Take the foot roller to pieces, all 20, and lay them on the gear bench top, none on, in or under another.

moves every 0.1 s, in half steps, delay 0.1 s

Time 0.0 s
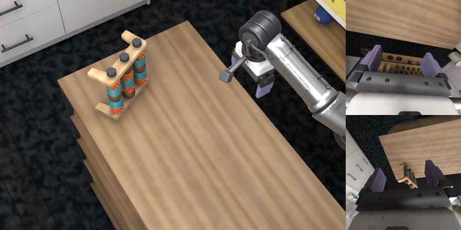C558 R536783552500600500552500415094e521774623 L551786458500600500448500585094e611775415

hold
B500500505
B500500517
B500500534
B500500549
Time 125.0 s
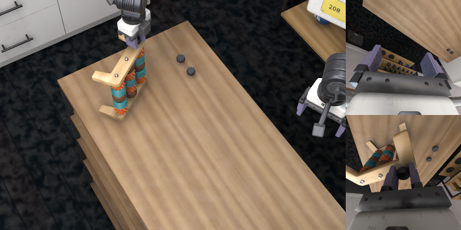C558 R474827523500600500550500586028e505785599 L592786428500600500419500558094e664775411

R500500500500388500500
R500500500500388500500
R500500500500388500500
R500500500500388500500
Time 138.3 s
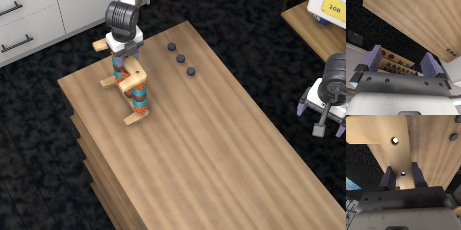C558 R468826508500600500586500551040e501786583 L592786428500600500419500558094e664775411

R526440474500486500500e496476480
R546466454500476500500
R562488439500468500500
R570502432500464498500
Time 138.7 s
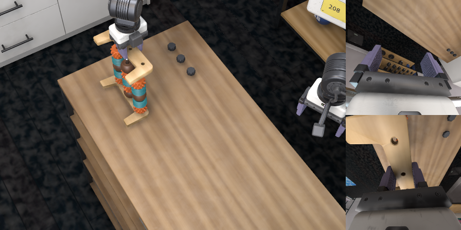C558 R473814503499600500580501559040e501782579 L592786428500600500419500558094e664775411

R572512430500460498500
R570520430500460500500
R568528432500462500500
R566534436500462500500e503508444
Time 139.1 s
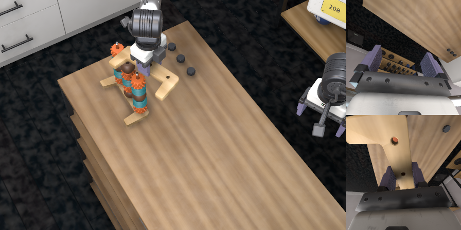C558 R487816489500600500561500579040e500784568 L592786428500600500419500558094e664775411

R564540437500460500500
R562544439500460500500
R564552439500462500500
R564556437498462500500
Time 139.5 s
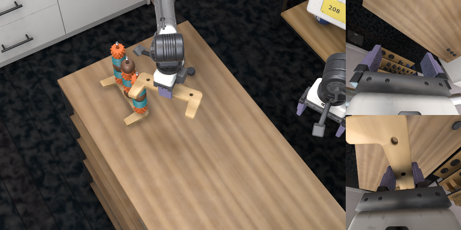C558 R501825475500600501536500593040e501787556 L592786428500600500419500558094e664775411

R562558439498462500500
R559556441500462500500
R559558441500460500500
R562558439500460500500
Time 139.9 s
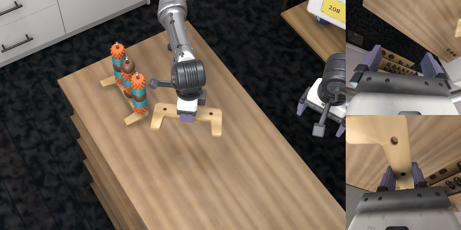C558 R514837463500600500509500600040e505793543 L592786428500600500419500558094e664775411

R562558439498462500500e530522436
R562556439498462500500
R562556439500462500500
R561560441500462500500
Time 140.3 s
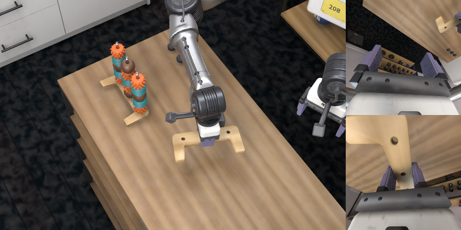C558 R527849450500600500480500598040e511799530 L592786428500600500419500558094e664775411

R559566443498462500500
R553576448498466500500
R537584463500476500500
R520586480500486500500
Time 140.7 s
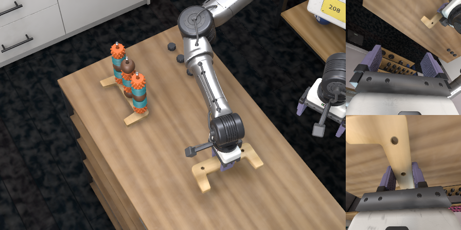C558 R539863438500600500454500589040e521806517 L592786428500600500419500558094e664775411

R507568493
R500542498
R498518500
hold
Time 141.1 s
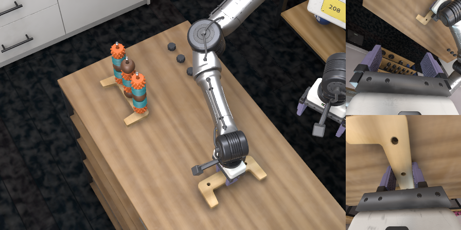C558 R542877435500600500449500586040e527813513 L592786428500600500419500558094e664775411

hold
R500500500500500500516
hold
hold
hold
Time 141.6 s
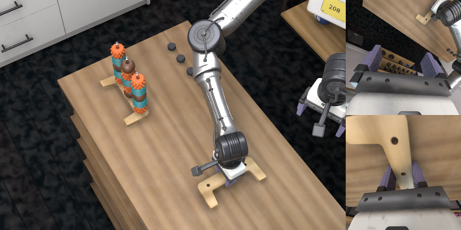C558 R542878435500600500449500586043e527814513 L592786428500600500419500558094e664775411

hold
hold
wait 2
R500474500
R498446502500500502497e484470505
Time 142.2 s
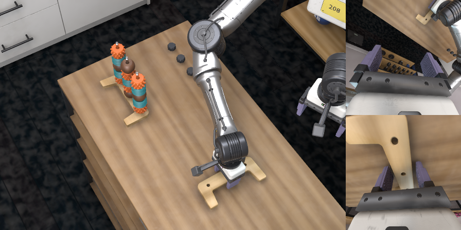C558 R542878435500600500449500586056e527814513 L592786428500600500419500558094e664775411

R487426511497500506500e468454517
R476424526495500510500
R462434549488500519500
R448448568484500527500
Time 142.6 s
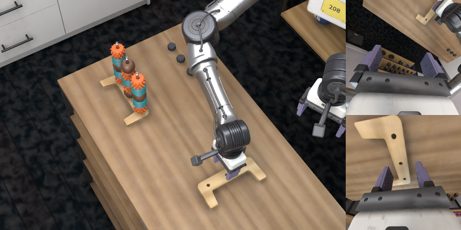C558 R540865437496600498449500586052e521806516 L592786427500600500419500558094e664775411

R441456577483500531500
R439456577481500530500
R439456575481500530500
R439454575481500532500
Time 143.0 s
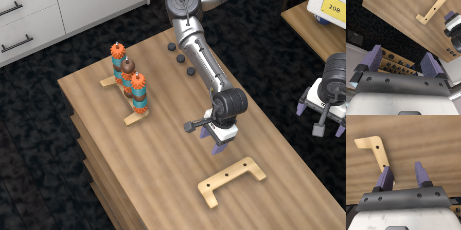C558 R528854452475596485449500586053e509799534 L592786428500600500419500558094e664775411

R439454577481500532500
R441454577481500530500
R441454577483502531500
R439454575483502533500
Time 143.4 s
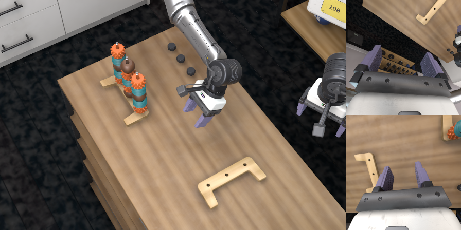C558 R516844468454584472448501586053e502794555 L592786428500600500419500558094e664775411

R439454575481500532500
R441452577481500532500
R443452577481500530500
R441454575481500530500
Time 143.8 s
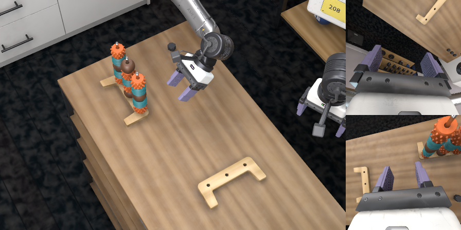C558 R503834485436567462449500586053e501791577 L592786428500600500419500558094e664775411

R438458567483500531500
R439468555486500527500
R447486527490500517500
R457502506495500510500
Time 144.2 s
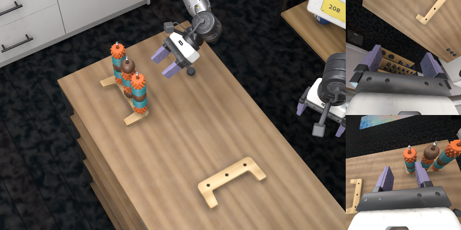C558 R491825499424547455448500586053e505788597 L592786428500600500419500558094e664775411

R474504496
R488502497498502502500
hold
R500502500500500500500
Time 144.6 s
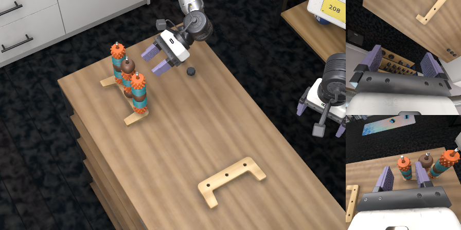C558 R484826499422542454449500586053e505788599 L592786428500600500419500558094e664775411

Re498490496
hold
hold
hold
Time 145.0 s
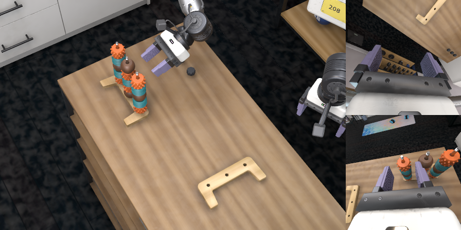C558 R484826499422542454449500586053e505787599 L592786428500600500419500558094e664775411

hold
R487516491
R474532482500502500500
R462540477500504500500
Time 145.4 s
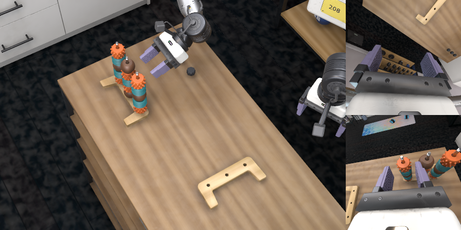C558 R483828498422542454449500586053e505787598 L592786428500600500419500558094e664775411

R460538474
R462528477500502500500
R468518481
R481508488
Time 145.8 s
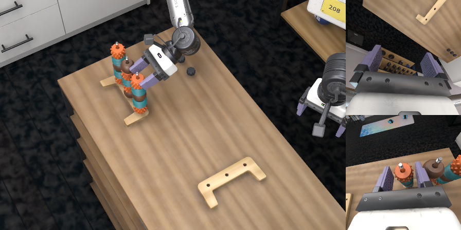C558 R475835493421542455451500587053e503790592 L592786428500600500419500558094e664775411

hold
hold
R500500502500500500475
hold
hold
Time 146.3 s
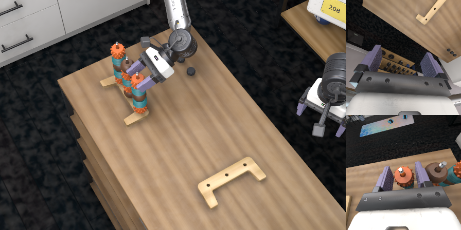C558 R473835492421542455451500587053e503790590 L592786428500600500419500558094e664775411

hold
hold
hold
hold
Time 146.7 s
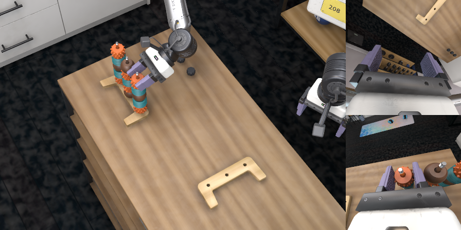C558 R473835492421542455451500587042e503790590 L592786428500600500419500558094e664775411

hold
R500474500
R500444500
R500414500
R500404498
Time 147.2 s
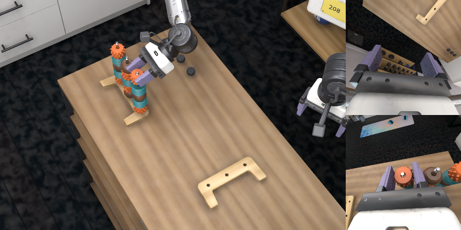C558 R473828492421542455451500587042e503789591 L592786428500600500419500558094e664775411

R505420486
R512452473
R524500452
R530544436500498500500
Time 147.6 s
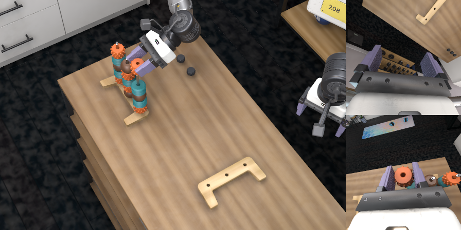C558 R475814489421542455451500587042e503785591 L592786428500600500419500558094e664775411

R532570431
R528578432
R519586439e501538424
R511594445500498500500e504536432
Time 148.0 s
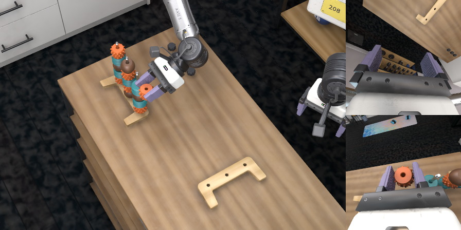C558 R481829474421542455450500587042e501791575 L592786428500600500419500558094e664775411

R498600456
R489602467
R484606478500498500500
R485606485
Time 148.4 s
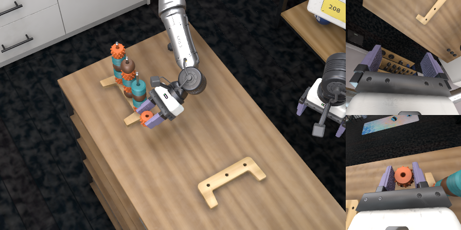C558 R480850466422542454449500586042e502799563 L592786428500600500419500558094e664775411

R489602491
R494592497
R498566500
R498540502
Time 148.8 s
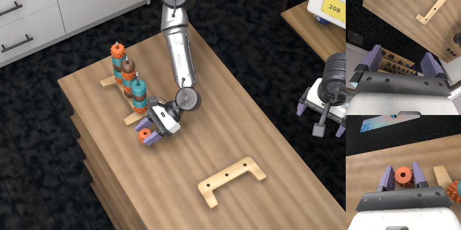C558 R478870464422542454449500586042e506810557 L592786428500600500419500558094e664775411

R498516502
hold
R500500500
hold
R500500500500500500514
R500500500500500500511
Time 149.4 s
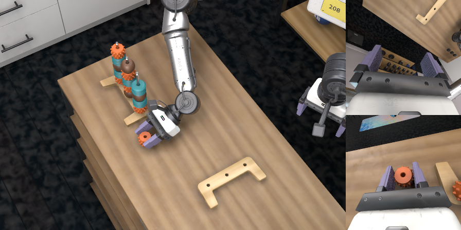C558 R478873464422542454449500586042e507813556 L592786428500600500419500558094e664775411

hold
hold
hold
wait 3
R508474505e491480507
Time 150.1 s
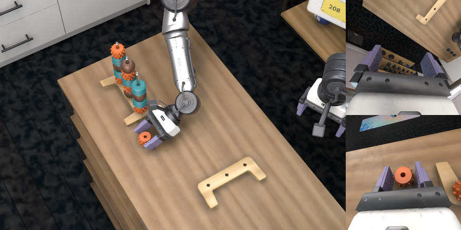C558 R478873464422542454449500586053e507813556 L592786428500600500419500558094e664775411

R517444512
R528418521
R537412533
R550422553
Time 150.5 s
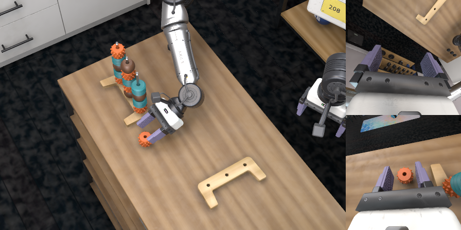C558 R481864466422542454449500586053e505807560 L592786428500600500419500558094e664775411

R552434571
R541438584500502500500
R522436590
R502434593500502500500
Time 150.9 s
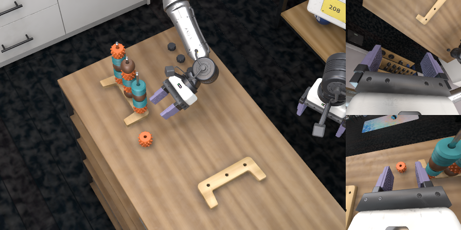C558 R491849480422543454449500586053e502801574 L592786428500600500419500558094e664775411

R486434593
R474434592500502500500
R464436589
R457442583
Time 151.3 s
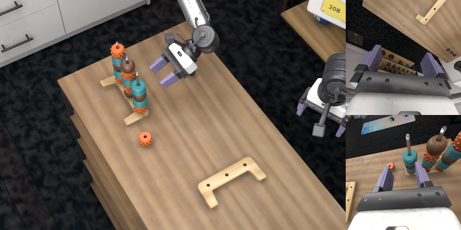C558 R489835499422543455450500587053e504792595 L592786428500600500419500558094e664775411

R451450572
R454472544
R459494514
R474504498
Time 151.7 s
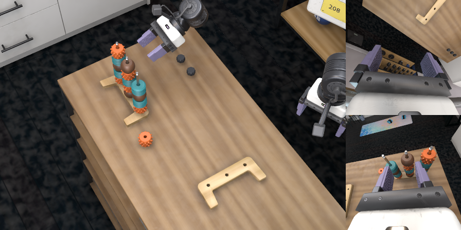C558 R480825514422543455450500587053e511785613 L592786428500600500419500558094e664775411

R488502497
R498500500500502500500
R498500500
hold
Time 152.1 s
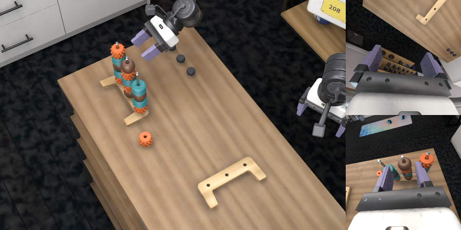C558 R477826513421543455451500587053e511785613 L592786428500600500419500558094e664775411

hold
hold
R489516493
R473534484
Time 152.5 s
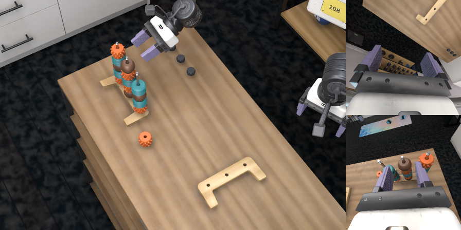C558 R476826513421543456451500587053e511785613 L592786428500600500419500558094e664775411

R462542477
R458540474
R460530478e487504469
R466518481
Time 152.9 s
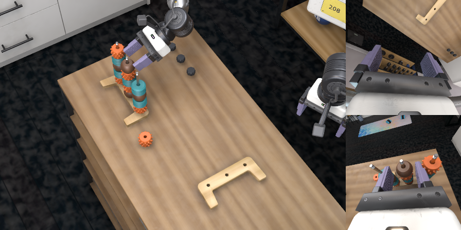C558 R469833509421543456451500587053e508788607 L592786428500600500419500558094e664775411

R481506488
hold
hold
R500500500500500500475
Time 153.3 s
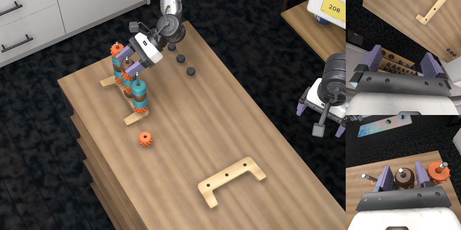C558 R465836506421543456451500587053e507788603 L592786428500600500419500558094e664775411

hold
hold
hold
hold
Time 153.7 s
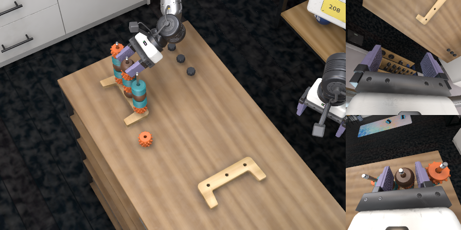C558 R465836506421543456451500587053e507788603 L592786428500600500419500558094e664775411

hold
hold
hold
hold
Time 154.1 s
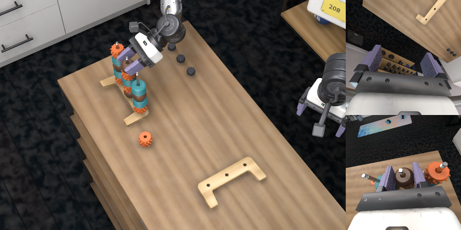C558 R465836506421543456451500587041e507788603 L592786428500600500419500558094e664775411

hold
R500472500
R500444500
R500416500
R500402498
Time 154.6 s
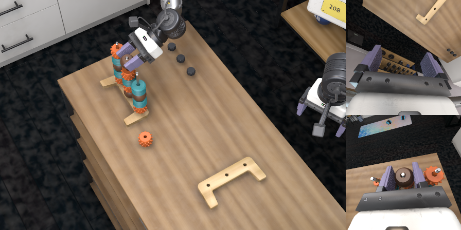C558 R465828506421543456451500587041e507786605 L592786428500600500419500558094e664775411

R505402486
R513418469
R523456440
R532494414
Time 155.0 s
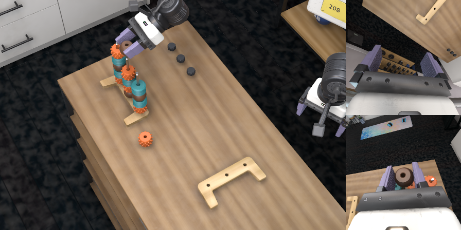C558 R466810502421543456451500587041e507783605 L592786428500600500419500558094e664775411

R534530407500498502500e474512409
R534552413e480518412
R531568422e486522412
R528576428e491532417
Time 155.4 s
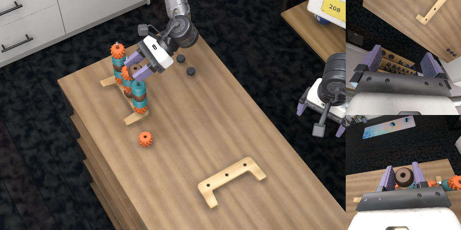C558 R473817483421542455450500587041e502785587 L592786428500600500419500558094e664775411

R528580430
R528582432
R526584434500498500500
R526582436
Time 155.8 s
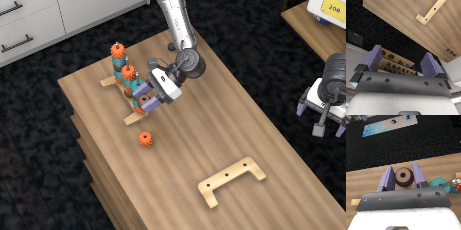C558 R479834469421542455450500587041e501793570 L592786428500600500419500558094e664775411

R526582436
R526584436
R525588442500498500500
R520594452e528546438
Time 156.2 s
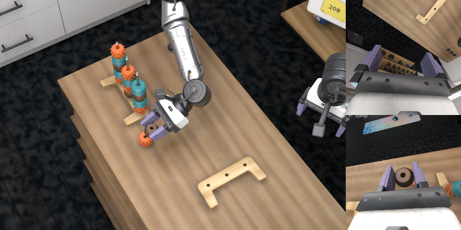C558 R484851455422542454449500586041e504803554 L592786428500600500419500558094e664775411

R513594469
R508586483
R502564496
R500540500
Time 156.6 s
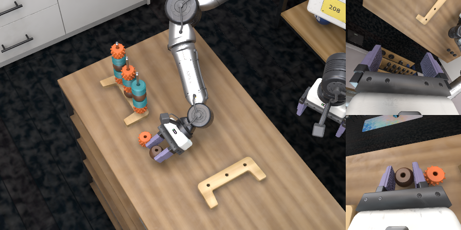C558 R487870449422542454449500586041e510813543 L592786428500600500419500558094e664775411

R498518502
hold
R500500500
hold
R500500500500500500514
R500500500500500500511
hold
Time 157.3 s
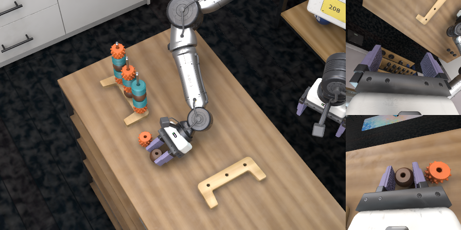C558 R487874449422542454449500586041e512816542 L592786428500600500419500558094e664775411

hold
hold
hold
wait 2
R508472505
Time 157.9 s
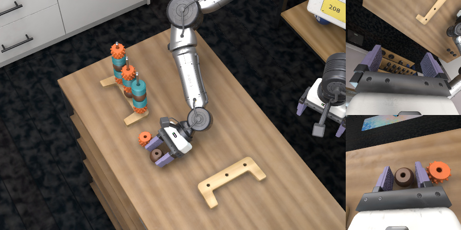C558 R487874449422542454449500586052e512816542 L592786428500600500419500558094e664775411

R515444511
R518418526
R516412542
R510414565e468446569
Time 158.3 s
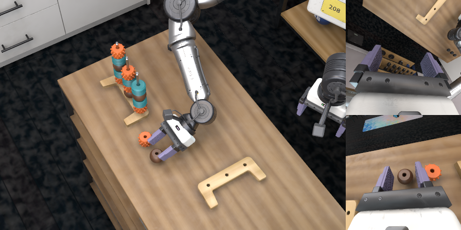C558 R489864452422542453449500586052e509812546 L592786428500600500419500558094e664775411

R501428584
R495436598500502500500
R495440600
R493440598
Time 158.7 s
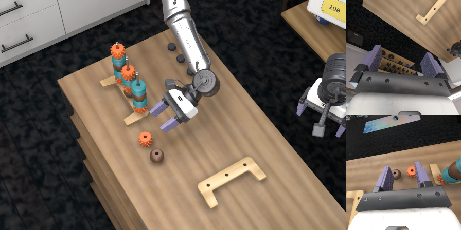C558 R490847468422542454449500586052e503802563 L592786428500600500419500558094e664775411

R489442599
R483448601500502500500
R477452602
R471458606
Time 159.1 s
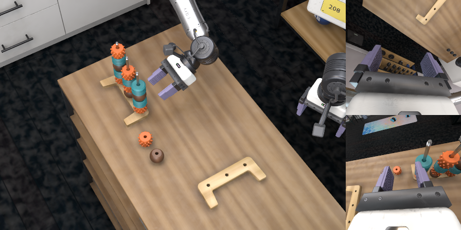C558 R489835488422542454449500586052e502794585 L592786428500600500419500558094e664775411

R467464605
R463470605
R459474603500502500500
R453480596
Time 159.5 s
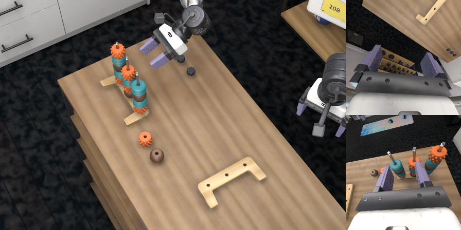C558 R482827510422542455450500586052e509786610 L592786428500600500419500558094e664775411

R448486584
R449496552
R458506518
R474508498
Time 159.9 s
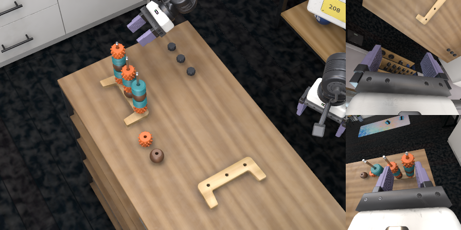C558 R472824528421542455450500587052e519781625 L592786428500600500419500558094e664775411

R488504497
hold
hold
hold
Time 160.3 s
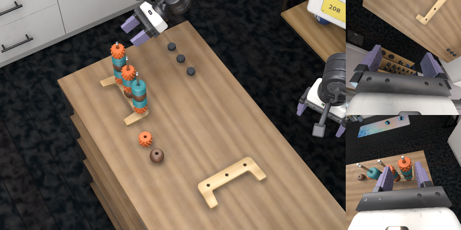C558 R468826528421542455450500587052e518781625 L592786428500600500419500558094e664775411

hold
hold
R487518493
R473534484
R462542477
